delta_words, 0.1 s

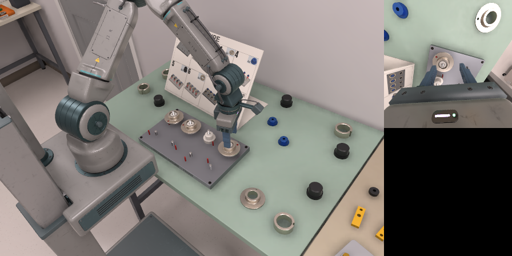R 33 739 731, -1 100 1, -38 0 -93, 57. Base. Camera 850, -8 68 73, 99 12 0

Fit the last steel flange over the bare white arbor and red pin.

R right 14 near 39 ccw 20 B500500500
